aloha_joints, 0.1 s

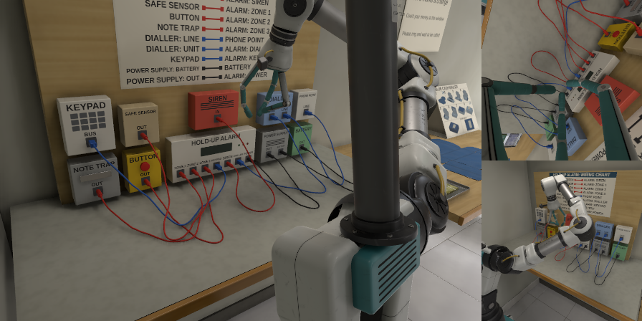R joints 154 56 -98 101 -72 105 -127, 522 -246 272, 34 -4 -94, 93 -13 35, 24, tips 0 -19 167, 15 9 200, -15 9 199. Torso joints 173. Base. Camera -79 362 495, 68 -63 -39, -66 -75 5
[2.688, 0.974, -1.709, 1.768, -1.260, 1.835, -2.211, 0.13, 0.000, -0.019, 0.167, 0.015, 0.009, 0.200, -0.015, 0.009, 0.199, 0.173, 0.000, 0.000, 0.000]

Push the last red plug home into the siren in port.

done
